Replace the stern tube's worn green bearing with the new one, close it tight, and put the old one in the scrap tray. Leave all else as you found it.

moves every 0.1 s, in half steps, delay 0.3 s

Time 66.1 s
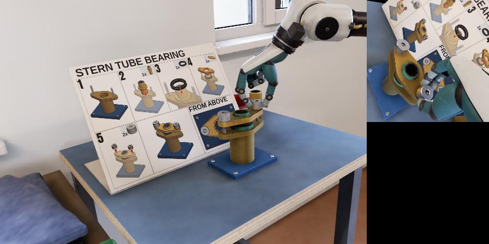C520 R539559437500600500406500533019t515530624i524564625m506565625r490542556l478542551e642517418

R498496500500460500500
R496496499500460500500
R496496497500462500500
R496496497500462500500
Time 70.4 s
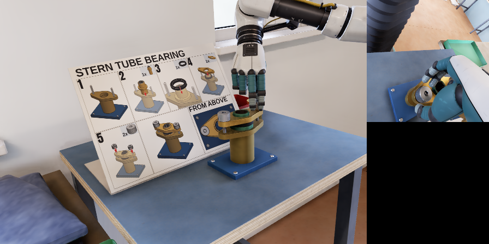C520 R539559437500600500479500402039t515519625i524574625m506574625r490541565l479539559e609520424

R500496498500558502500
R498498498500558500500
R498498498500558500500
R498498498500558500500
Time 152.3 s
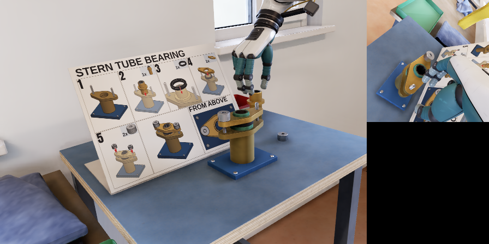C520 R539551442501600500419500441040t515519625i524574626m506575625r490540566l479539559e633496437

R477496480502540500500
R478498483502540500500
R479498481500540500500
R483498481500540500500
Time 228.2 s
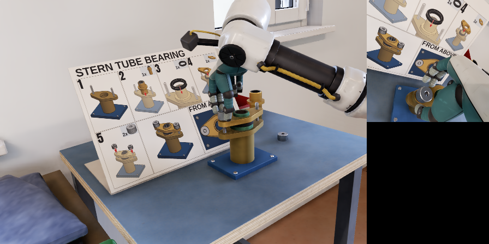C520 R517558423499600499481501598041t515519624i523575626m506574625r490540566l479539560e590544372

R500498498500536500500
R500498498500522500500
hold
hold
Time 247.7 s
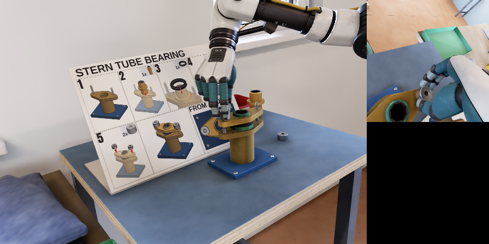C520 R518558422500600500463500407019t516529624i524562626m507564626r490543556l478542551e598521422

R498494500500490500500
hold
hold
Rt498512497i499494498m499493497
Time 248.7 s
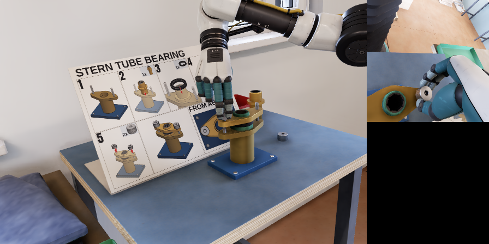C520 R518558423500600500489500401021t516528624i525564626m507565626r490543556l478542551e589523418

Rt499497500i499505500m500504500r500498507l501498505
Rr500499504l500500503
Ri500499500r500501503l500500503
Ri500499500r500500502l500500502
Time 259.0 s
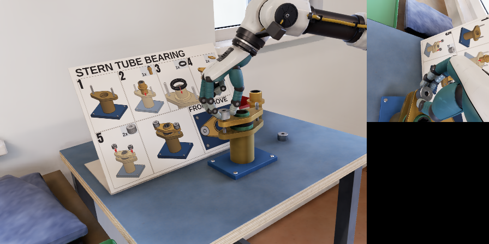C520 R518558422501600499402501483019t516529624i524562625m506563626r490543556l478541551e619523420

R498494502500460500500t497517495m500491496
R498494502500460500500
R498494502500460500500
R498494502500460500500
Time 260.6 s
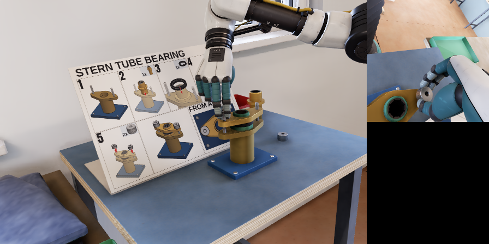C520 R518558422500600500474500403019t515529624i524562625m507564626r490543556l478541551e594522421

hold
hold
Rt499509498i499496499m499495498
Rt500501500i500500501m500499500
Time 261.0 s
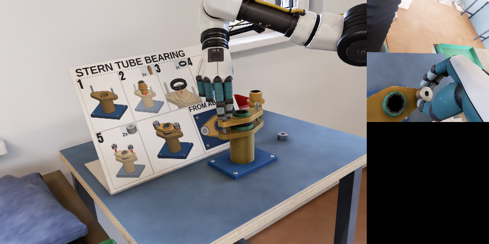C520 R518558422500600500488500401019t515529624i524562625m507564626r490543556l478541551e590523419

Rt500498500i500502500m500502500
Rt499496500i500504500m500504500
R498496498500500498500t499490500i500511499m500511499r500499502l500499502
Rt500492500i499511499m500509499r500497503l500499504
Rt500496500i500506500r500498506l500499503
Ri500501500m500501500r500499504l501499505
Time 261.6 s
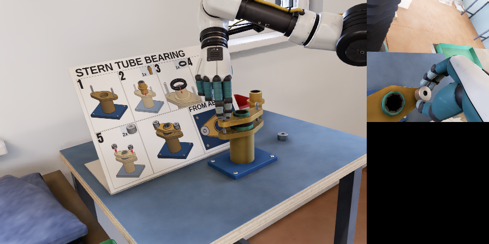C520 R517557422500600500488500401024t516526624i524565626m507566626r490543556l478541551e589523419

hold
Rr500500502l501499504
Rr500500502l500500502
Rr500500502
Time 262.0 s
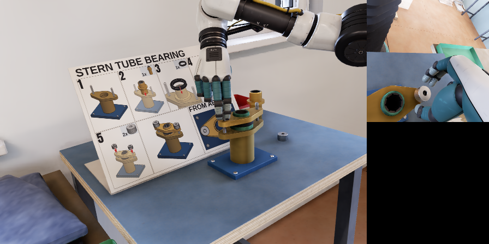C520 R517557422501600500488500401041t515519624i524575625m507575625r490540562l478540556e588523418

Rr500500502
R502496498500508500500
R500496498500524500500
R502498498500536500500
R502498498500540500500
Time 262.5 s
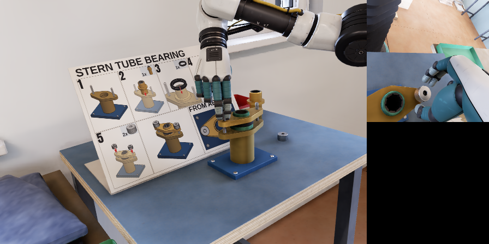C520 R517557422501600500488501401041t515519624i524574625m507575625r490540565l479539559e588523418

R502498498500540500500
R500496498500540502500
R501496496500542502500
R500498498500540500500
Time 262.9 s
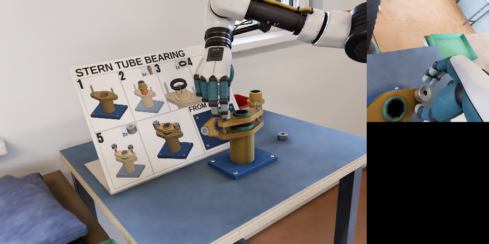C520 R517557423501600500470501404041t515519624i524574625m507575625r490540565l479539559e596522422

R500498498500540500500
R500498498502540500500
R500496498502540500500
R500496498500540500500
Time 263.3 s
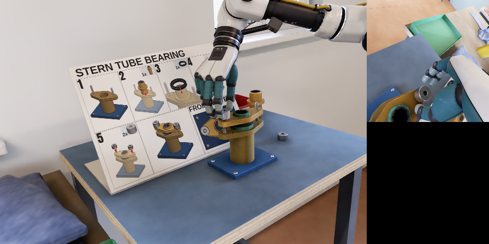C520 R517557423501600500444500417041t515519624i524574625m507575625r490540565l479539559e605519425

R500498498500540502500
R500498498500540502500
R500498498500540500500
R498498498500540500500
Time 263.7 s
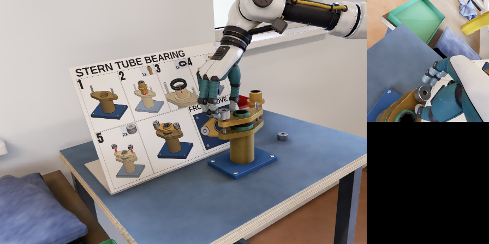C520 R518557423501600500420501440041t515519624i524574625m507575625r490540565l479539559e613517427

R499498496502540500500
R501498496502540500500
R501498496500540500500
R498500498500540500500
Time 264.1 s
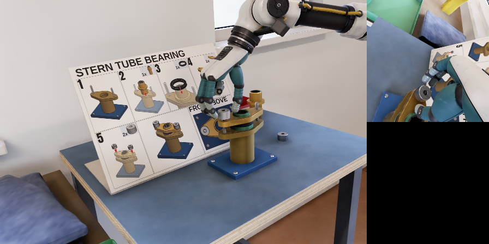C520 R518557423501600499406500466041t515519624i524574625m507575625r490540565l479539559e618518425

R498500498500540498500
R498498498500540498500
R498496498502540500500
R498498498502540500500
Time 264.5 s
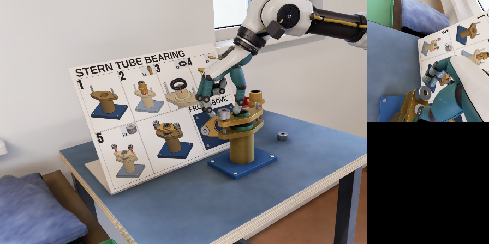C520 R518557423500600499400500491041t515519624i524574625m507575625r490540565l479539559e620524419

R500498498500540498500
R500498498500540498500
R498498498502540500500
R498498498502540500500
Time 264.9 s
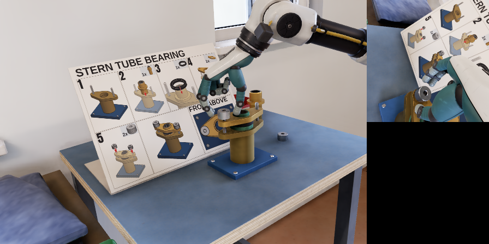C520 R518558423500600499403500524041t515519624i524574625m507575625r490540565l479539559e617532409

R498498498500540500500
R498498498500540498500
R498498498500540498500
R498498498502540498500
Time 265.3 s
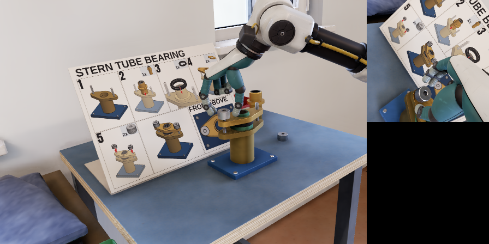C520 R518557423500600499412500548041t515519624i524574625m507575625r490540565l479539559e611540396

R499498496502540500500
R501500496500540500500
R500500498500540500500
R500498498500540498500
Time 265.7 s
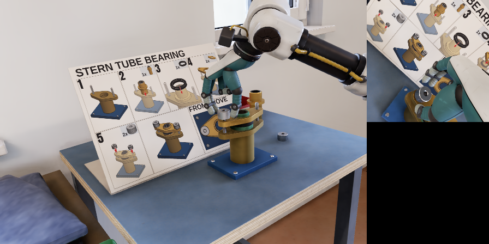C520 R518558423500600499430501571041t515519624i524574625m507575625r490540565l479539559e603543385

R498496498500540498500
R498498498502540500500
R500498498502540500500
R500498498500540500500
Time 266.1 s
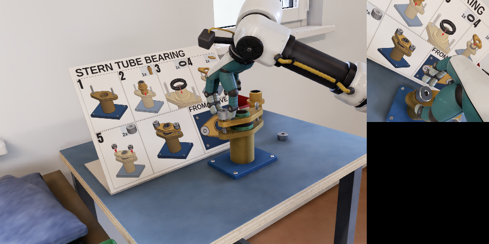C520 R518558422499600499453501588041t515519624i524574625m507575625r490540565l479539559e596544376

R500498498500540498500
R500498498500540498500
R500498498500538500500
R500498498500540500500
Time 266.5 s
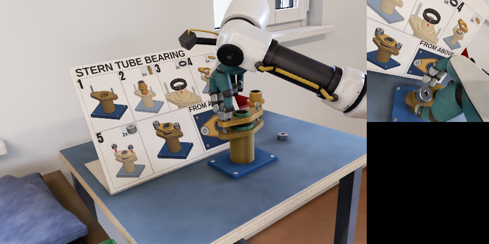C520 R518558422499600499485501599041t515519624i524574625m507575625r490540565l479539559e589544372

R500496500500532500500
hold
R500496498
hold
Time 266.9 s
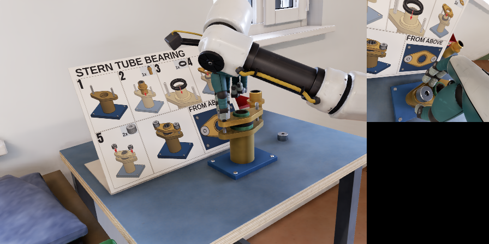C520 R518558422499600499514501599041t515519624i524574625m507575625r490540565l479539559e582542370

hold
Rt500505500i500495500m499495500
hold
Rt500505500i500495500m500495500
Rt500504500i500495500m500495500
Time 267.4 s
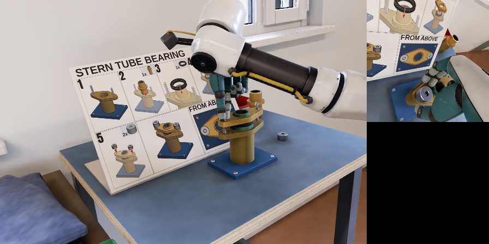C520 R517558423499600499520501598040t515519624i524574625m507575625r490540565l479539559e581541370

Rt500504500i500495500m500495500
Rt500504500i500495500m500495500
Rt500505500i500495500m500495500
Rt499500500i500495500m500498500
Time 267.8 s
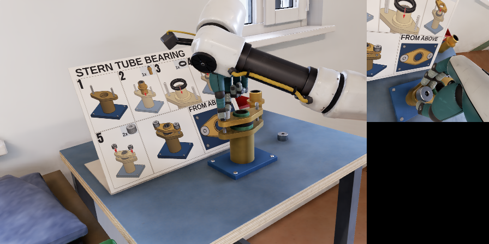C520 R517558423499600499520501598027t515525624i524567625m506568625r490540565l479539559e581541370

Rt500504499i500499499m500498499
Rt501511497i499496498m500495498r500501499l500500498
Rt501517495i499494498m500493497r500500497
Rt501518495i499492498m500492497l501500497
Rm500491497r500500497
Rr500500497l501501498
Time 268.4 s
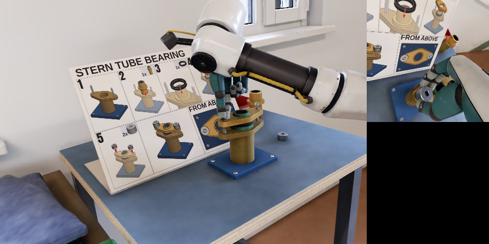C520 R517558423499600499520501598021t515527625i524563625m506564625r490540565l479539559e581541370

Rl500500498
Rr499500497l500500498
hold
R500496498500492500500t502518495r500501497l500501498
R500496498500476500500
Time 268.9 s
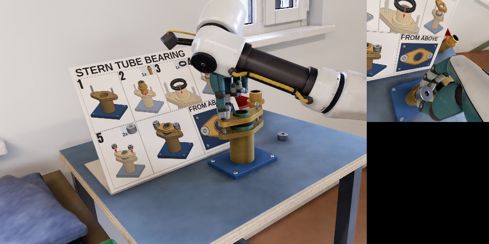C520 R517558422499600499520501598019t515528624i524562625m507564626r491540560l479540555e581541370

R500496498500464500500
R500496498500460500500r499501499l500501498
R500496498502460500500
R500496498502460500500
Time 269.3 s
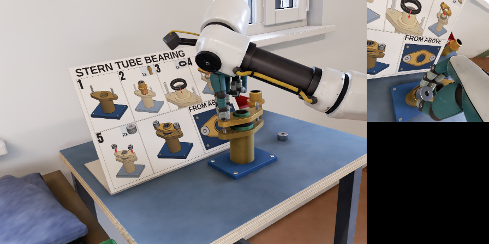C520 R517558422500600499509501600019t516529624i524562625m507564626r490541557l479541553e582542370

R500496498500460500500r500502499
R500496498500460502500
R500496498500458502500
R500496498500460500500
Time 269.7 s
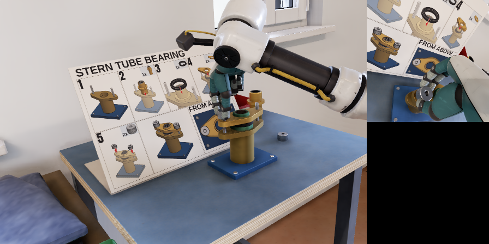C520 R517558422500600500480500598019t516529624i524563625m507564626r490542556l478542551e589544371

R500496498500460500500
R500496500500460500500
R500498498500460500500
R498496498500460500500
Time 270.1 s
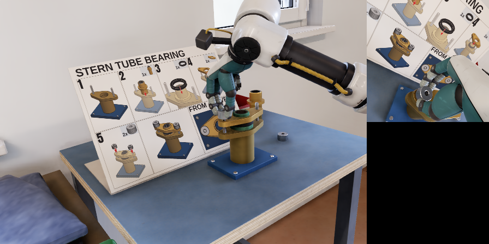C520 R518558422500600499452501588019t516529624i524563625m507564626r490543556l478542551e596544376

R498496498500460500500
R498496498500460502500
R500496498500460502500
R500496500500460500500
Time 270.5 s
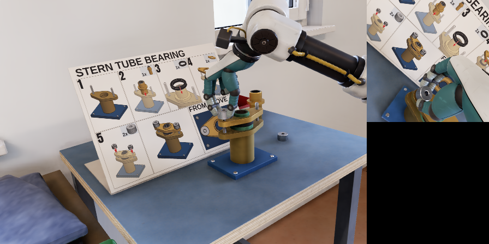C520 R517558422501600499429501570019t516529624i524562625m507564626r490543556l478542551e603544384

R498496498500460500500
R498496498498460500500
R500498498498460500500t500517495m499491496
R500496500500460500500
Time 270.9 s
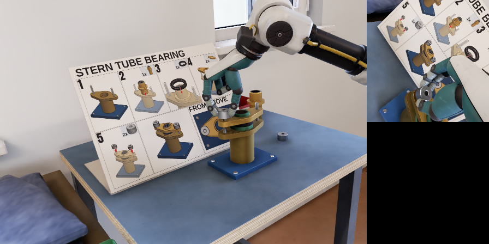C520 R518558423501600500412501547019t516529624i524562625m507564626r490543556l478542551e611540396

R500496498500460500500
R500496498500460500500
R500498498500460502500
R498498500498462502500
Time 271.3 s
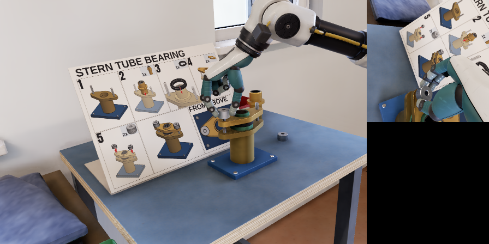C520 R518558422501600500402501519019t516529624i524563625m506563625r490543556l478542551e617533408

R498498500498462500500
R498496500500460500500
R500496500500460500500
R500496500500460500500
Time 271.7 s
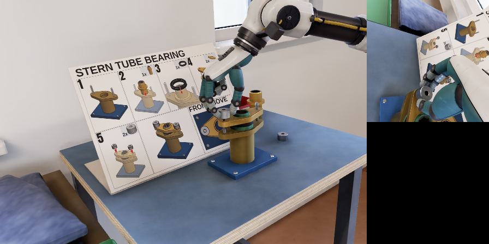C520 R518558422501600499400500490019t516529624i524563625m506563625r490543556l478542551e620524419

R498496500500460500500
R498496498500460500500
R498496498500460500500
R498496498500460500500
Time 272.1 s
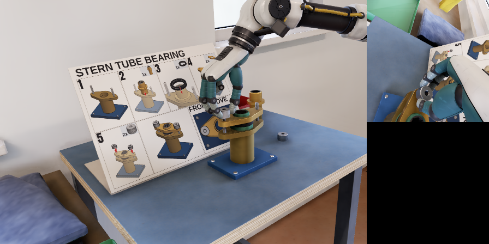C520 R518557422501600500408501462019t516529624i524563625m506563625r490543556l478542551e618518425

R498496498500460500500
R498496498500460500500
R498496498500460500500
R498496498500460500500
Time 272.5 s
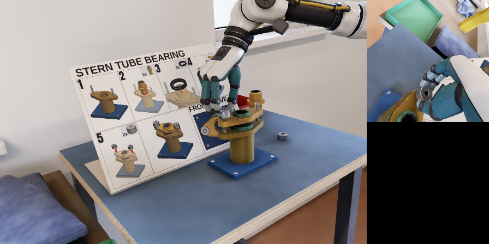C520 R518557422501600500420500440019t516529624i524562625m506563625r490543556l478542551e613517427

R498496498500460500500
R500496498500458498500
R500498498500460498500
R498498498500460500500
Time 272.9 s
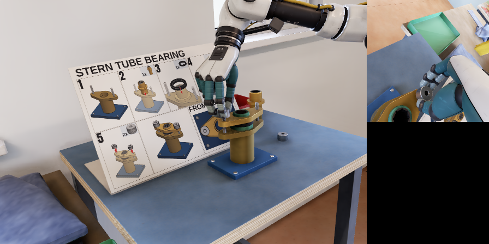C520 R518557422500600500444500417019t516529624i524562625m506563625r490543556l478542551e606519425

R498496498500460500500
R498496498502460500500
R498496498502468500500
hold
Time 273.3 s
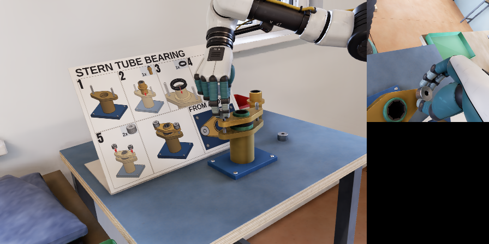C520 R517557422500600500471500404019t516529624i524562625m506563625r490543556l478542551e596522422

hold
hold
R500492498
R500486498
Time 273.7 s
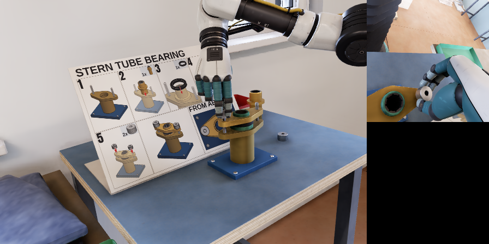C520 R517557422500600500489500401019t516529624i524563625m506563625r490543556l478542551e589523419

R500482498
R501480496500504500500
R500478498500508500500
R498474498500514498500
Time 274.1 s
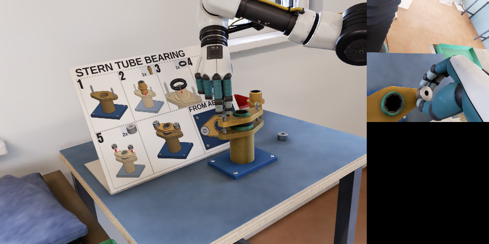C520 R517556422500600501488501401019t516529624i524562625m506563625r490543556l478542551e589522419

R485474490500520498500
R467478479500522500500
R448490468500522502500
R435498462500520500500
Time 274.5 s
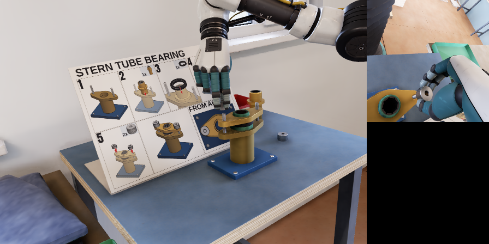C520 R517552422501600501481501402019t516529624i524562625m506563625r490543556l478542551e590521421

R431504459500518500500
R431506461502516500500
R433508464502516500500
R437514462500516502500
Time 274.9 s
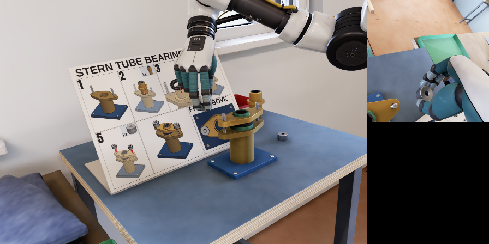C520 R507550417501600500468500405019t516529624i524562625m506563625r490543556l478542551e583524415

R450534470500516502500t500517495i498492498
R463554478502514500500
R474568484502512500500
R480570485502510502500
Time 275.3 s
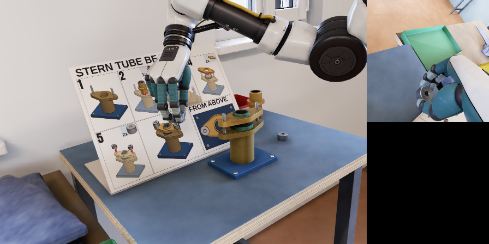C520 R492554409501600499456500410019t515529624i524562625m506563625r490543556l478542551e570526403

R490568488
R495560491502504502500
R499556496
R501554496
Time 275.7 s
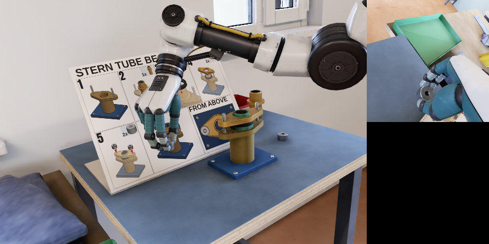C520 R486569406501600500448500414019t515529624i524562626m506564625r490543556l478542551e566528396

R500552498500500500500
R500546498
R502534498
R502522498
